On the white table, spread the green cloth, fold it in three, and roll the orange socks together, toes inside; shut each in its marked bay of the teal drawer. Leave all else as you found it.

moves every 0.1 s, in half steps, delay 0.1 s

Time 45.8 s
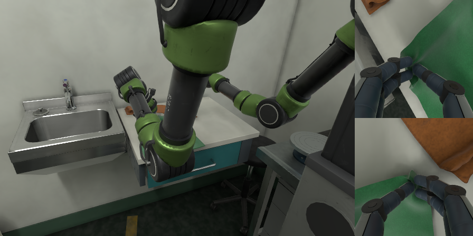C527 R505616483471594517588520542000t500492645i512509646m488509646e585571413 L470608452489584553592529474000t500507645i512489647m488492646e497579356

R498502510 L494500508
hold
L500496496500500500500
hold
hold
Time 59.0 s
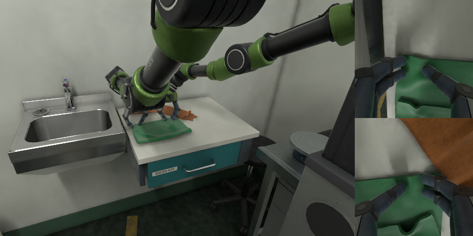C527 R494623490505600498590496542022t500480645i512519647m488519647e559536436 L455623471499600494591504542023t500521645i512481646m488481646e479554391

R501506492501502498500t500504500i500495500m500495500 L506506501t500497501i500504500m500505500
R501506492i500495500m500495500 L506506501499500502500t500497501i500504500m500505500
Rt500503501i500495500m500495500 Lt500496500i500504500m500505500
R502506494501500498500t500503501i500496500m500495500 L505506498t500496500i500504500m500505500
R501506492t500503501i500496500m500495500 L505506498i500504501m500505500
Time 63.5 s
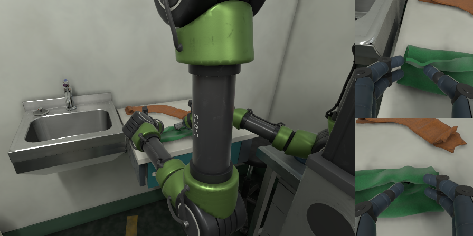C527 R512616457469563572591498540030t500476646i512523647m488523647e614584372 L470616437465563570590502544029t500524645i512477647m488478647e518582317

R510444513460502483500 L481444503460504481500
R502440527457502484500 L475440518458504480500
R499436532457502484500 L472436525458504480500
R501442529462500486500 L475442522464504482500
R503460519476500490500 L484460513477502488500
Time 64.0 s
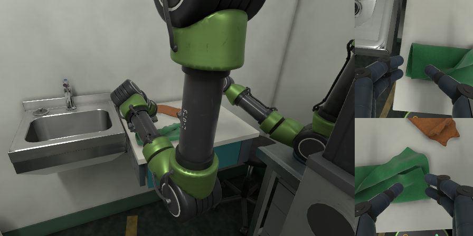C527 R515606456478583551592500540032t500475646i512524647m488524647e603583381 L468606435477583550591501541032t500525645i512476647m488476647e508584333

hold
L501492498
hold
hold
hold
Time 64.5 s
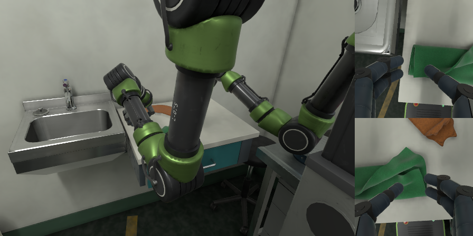C527 R515600459483591539592500540032t500475646i512524647m488524647e597582388 L465600437483591539592500540032t500525645i512476647m488476647e502583342

hold
hold
R500498500 L500500500
hold
hold
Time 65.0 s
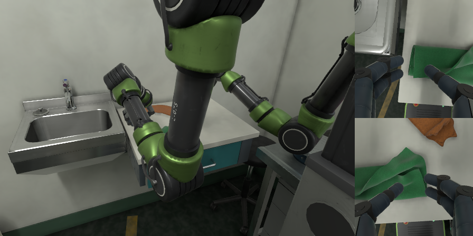C527 R515600459483591539592500540032t500475646i512524647m488524647e597581388 L465600437483591539592500540032t500525645i512476647m488476647e502583342

hold
R548496505508490506500t500499500i500501500m500501500 L520500519494512504500t500499500i500501500m500501500
R596494510517482512500 L538500538489526506500
R633492514522474516500 L553500553483534508500
R642490515523472517500 L558500557483538510500
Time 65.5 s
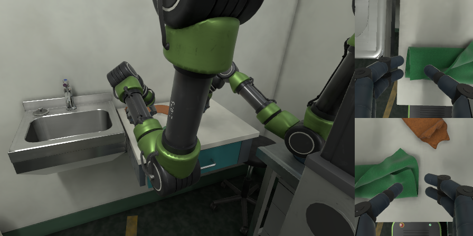C527 R524599461477588542589501546033t500474646i512525647m488525647e602583385 L468600441485592537595503532030t500524645i512477647m488477647e501582345

R642488515523472517500 L556502557483538510500
R639488516525472517500 L556506557483538508500i500501500m500501500
R640490514525472517500 L557508559486534507500m500501500
R640490514525472517500 L560510563491532507500m500500499
R639490516523472517500 L564512564493532506500m500499500
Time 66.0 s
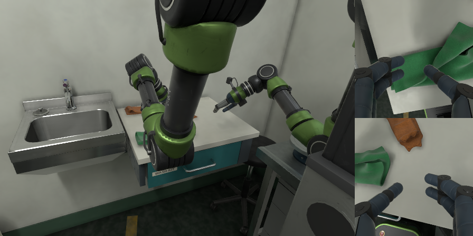C527 R554597465456575550576502565034t500474646i512525647m488525647e613584370 L480602454487595529599512504029t500524645i512478647m488478647e498578360

R633490515522474514500 L565514567495532507500m500499500
R594494510516482509500 L565516567494532504500
R550496506509492504500 L565516567493532506500
L565516567491532505500
L561516561491530505500
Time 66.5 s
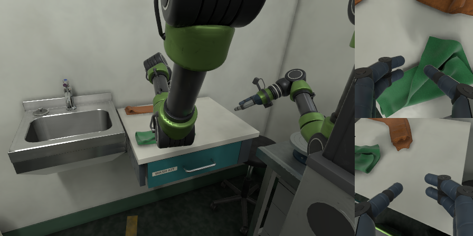C527 R574595467442564551566500575034t500474646i512525647m488525647e611584369 L494606469490596527597516480029t500524645i512478647m488477646e500572374

R501500498 L543510542494522504500
hold
hold
L501498498
hold
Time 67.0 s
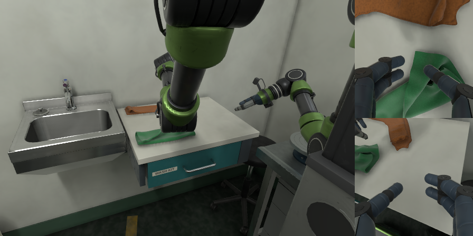C527 R575595468443564551566500575034t500474646i512525647m488525647e611584369 L501608476490597524593517468029t500524645i512478647m488477646e502566384

hold
hold
hold
L497498497
hold
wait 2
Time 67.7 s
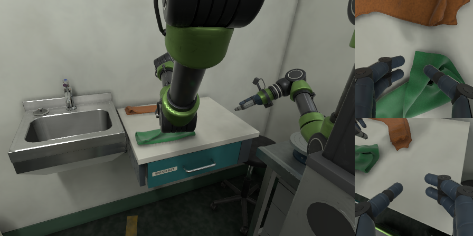C527 R575595467443564551567500575034t500474646i512525647m488525647e611584369 L501607476490597524593517468029t500524645i512478647m488477646e502566384

hold
L500512500493500495500i500499500
L502528501484498491500
L501538503475498487500
L503542503471500486500
L500544504469508487500
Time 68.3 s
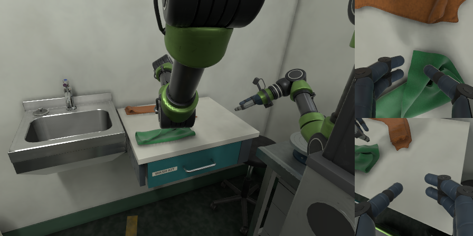C527 R575595467443564551567499575034t500474646i512525647m488525647e611584369 L501610476493598519594513468030t500524645i512477647m488477646e501563388

L501546503471516487500
L501546498479518489500
L500544496489514491500t500496500i500504500m500504500
L501530494i500505500
L502514494t500496500i500505500m500504500
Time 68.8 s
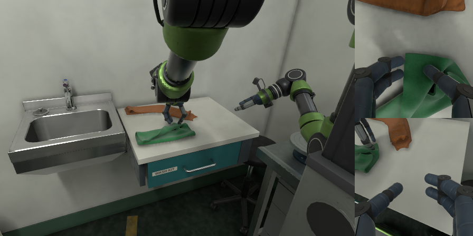C527 R575595468443564551567499575034t500474646i512525647m488525647e611584369 L501621477503600499591496459030t500524645i512477647m488477646e498550401

R499498497 L504504495501500498500t500496500i500505500m500504500
L505504493499500497500t500496500i500505500m500504500
L505504493t500496500i500505500m500504500
L505504493499500497500t500496500i500504500m500504500
L505504493t500496500i500504500m500504500
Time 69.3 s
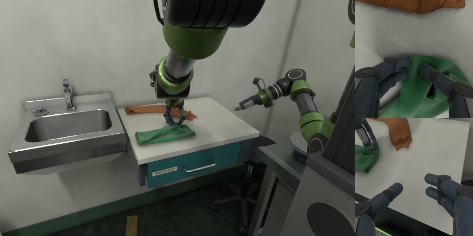C527 R575595467443564551567499575034t500474646i512525647m488525647e611584369 L502623476506600497590493458016t500517645i512485646m488484646e498548403

L505504493t500496500i500504500m500504500
L505504493498500499500t500496500i500504500m500504500
L505504493499500497500t500496501i500504501m500504501
L505504493t500496501i500504501
Lt500496500i500505500m500504500
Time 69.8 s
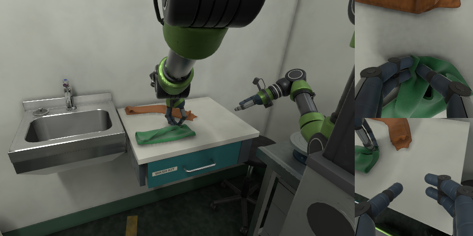C527 R575595467443564551567499575034t500474646i512525647m488525647e611584369 L504623476508600496590492458005t500512645i512490646m488490646e498548403

Lt500494500i500506500m500506500
Lt500499499i500507499
L502506494i500508499m500507499
L502508494498500499500t500494498i500506498m500505498
Lt500486495i500509495m500508496
L502506494t500481492i500512493m500512494
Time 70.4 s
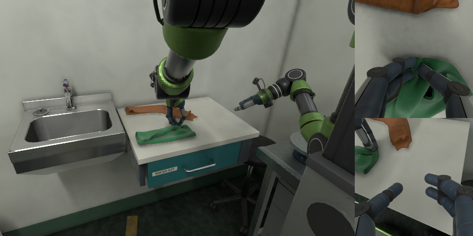C527 R574595467443564551567499575034t500474646i512525647m488525647e611584369 L504623476508600497590491458002t500513646i512495648m488493648e498548402

L502506494t500480491i500514493m500514494
hold
L505500493504498506500m500513494
L508488491512498518500
L513478486519498528500
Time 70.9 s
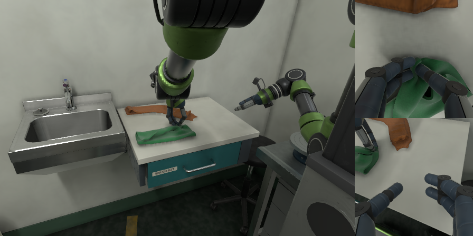C527 R574595467443564551567499575034t500474646i512525647m488525647e611584369 L504623476507600497590492458000t500510646i512494647m488493647e498549402

L515472485521500528500
L513474486520502524500
L512476488521502522500
L509480489520504519500
L509484489518506519500
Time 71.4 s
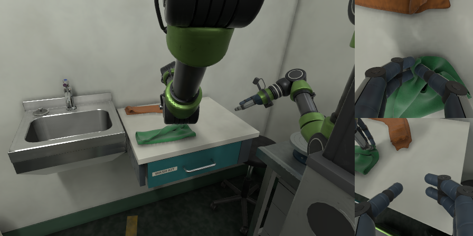C527 R575595467443564551567500575034t500474646i512525647m488525647e611584369 L506618474488599512589516458000t500510646i512493648m488493647e504562389

L509486489516510518500
L510488487514512517500
L512488488516514520500
L514488482517518522500
L520488478519524528500
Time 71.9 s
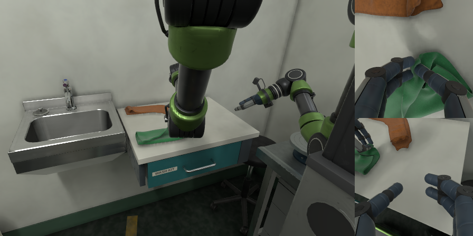C527 R575595467443564551567500575034t500474646i512525647m488525647e611584369 L508615472477594525582533454000t500509646i512493648m488493647e509569381

L522490475518530529500
L522494475516532529500
L522496475512532529500
L523500473511532526500
L523502471509532524500
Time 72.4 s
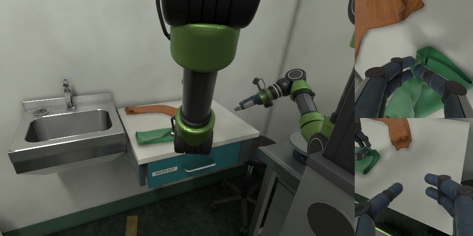C527 R575595467443564551567500575034t500474646i512525647m488525647e611584369 L513614468466584542562554443000t500509646i512493648m488493647e513574371

L523506471511530520500
L522510470516530520500
L522514468522530520500
L522514468526530520500
L520512469525526517500
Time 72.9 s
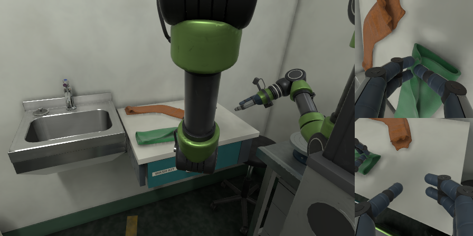C527 R575595468443564551567500575034t500474646i512525647m488525647e611584369 L518616462465572559538569438000t500508645i512493648m488493647e515579358

L513508480
L507504490509508504500
hold
hold
hold
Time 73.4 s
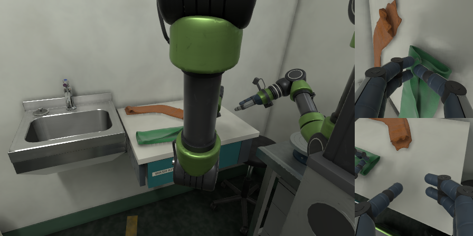C527 R575595468443564551567500575034t500474646i512525647m488525647e611584369 L520617459467564569528577442000t500508645i512493648m488493647e515582348

hold
hold
L500498496
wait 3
L506500487504504502500
L510502481507508503500t500484492
L510502481t500490495i500510495m500508496
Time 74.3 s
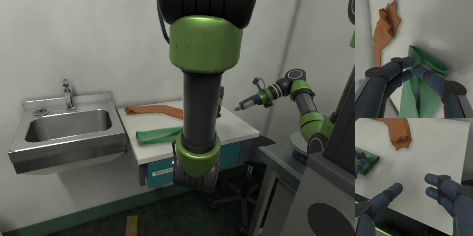C527 R575595468443564551567500575034t500474646i512525647m488525647e611584369 L521617458467563570527577443000t500508645i512493648m488493647e514582347

L508498486t500501498i500499497m500498498
L504496491t500509500i500492498m500491499
L502496494t500510501i500490499m500490500
L502496494t500510501i500490500m500491500
L502496494t500504501i500495501m500496501
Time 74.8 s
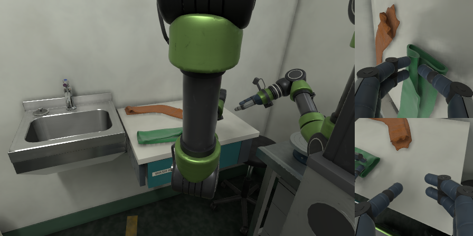C527 R575595467443564551567500575034t500474646i512525647m488525647e611584369 L522617456469561572525579444011t500515645i512487646m488486646e514583343

L502494494t500501500i500499500m500499500
L501494492t500502500i500498500m500497500
L508496477496500498500m500498500
L516496463493500497500
L520494454491500496500
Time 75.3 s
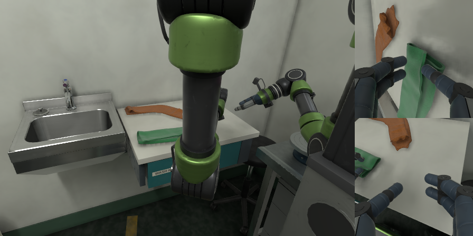C527 R575595468443564551567500575034t500474646i512525647m488525647e611584369 L523616454469562572525578443023t500520645i512481646m488481647e514583342

L520488454489500495500t500504500i500496500m500496500
L513466460488500493500t500505500i500495500m500494500
L506442466490500487500m500495500
L501422472499500482500i500497500
L497416477510500481500
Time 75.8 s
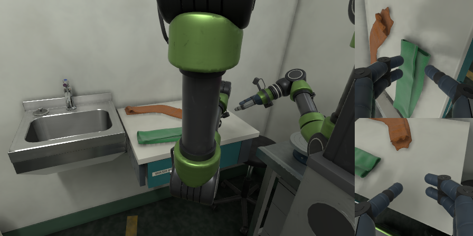C527 R575595467443564551567500575034t500474646i512525647m488525647e611584369 L526611446472569567529573437032t500525646i512476646m488476647e513583340

L496438485513500486500
hold
L499488497
hold
hold
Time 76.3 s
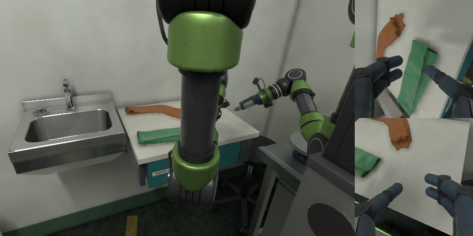C527 R574595467443564551567499575034t500474646i512525647m488525647e611584369 L526600443479567571535573441034t500526646i512475647m488475647e512583337

hold
hold
B503500500
B512500500
B524499501
B535499501
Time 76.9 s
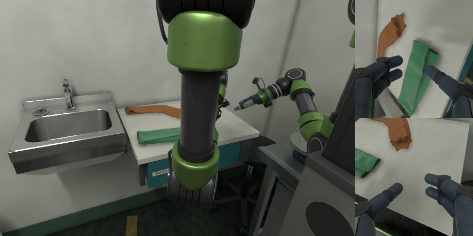C527 R574595468443564552567499575034t500474646i512525647m488525647e611584371 L526599444478567571535573442034t500526646i512475647m488475647e511583339

B545499501
B551499501
B554499502
B554499502
B550499501
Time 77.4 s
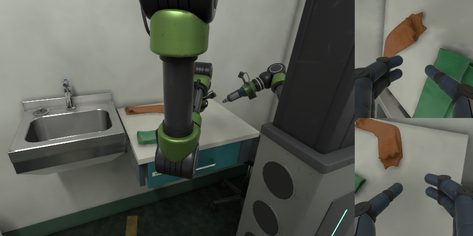C527 R564595492443564551566500575034t500474646i512525647m488525647e601584394 L515600468478567570536573441034t500526646i512475647m488475647e502583362

B543499501
B534500501
B523500501
B511500500
hold
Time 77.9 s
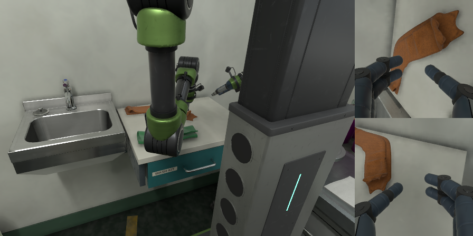C527 R555595512442564551566500575034t500474646i512525647m488525647e593584414 L507600488478568570536573441034t500526646i512475647m488475647e494583381

hold
hold
hold
hold
hold
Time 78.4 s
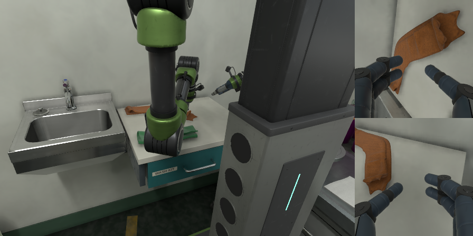C527 R555595512442564551566499575034t500474646i512525647m488525647e592584414 L507600487478567571536573442034t500526646i512475647m488475647e494583381

hold
hold
hold
hold
hold
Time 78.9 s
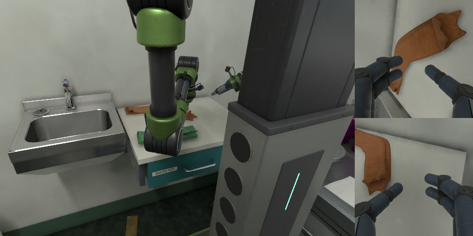C527 R555595512442564551566499575034t500474646i512525647m488525647e592584415 L507600488478567570536573442034t500526646i512475647m488475647e494583382

L506496501503524514500t500503500i500498500m500498500
L515494500503548528500t500508500i500492500m500492500
L522492501505566539500t500508500
L523492501502572545500
L523492503500574550500
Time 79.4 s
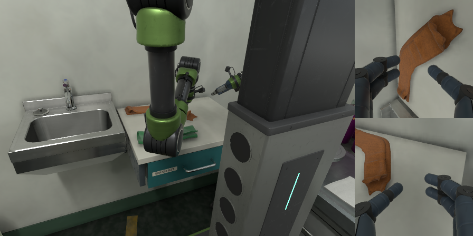C527 R555595512442564551566500575034t500474646i512525647m488525647e592584415 L508599488484565575518576438042t500530646i512471647m488471647e493583380

L523492503497574556500
L520494504495564550500
L516496503494552543500
L513496501492542538500
L513496501493540536500
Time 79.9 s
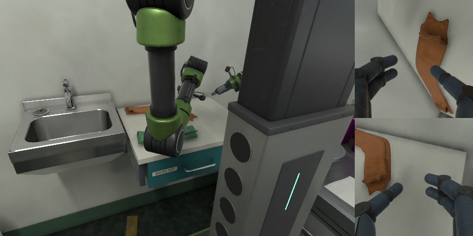C527 R555595512442564551566500575034t500474646i512525647m488525647e592584415 L513598489501563578458571443050t500534646i512467647m488467647e494583381

L513498501490538537500
L512498503488538538500
L512498503488538538500
L512498503488538538500t500504500i500496500m500496500
L514500502484536537500
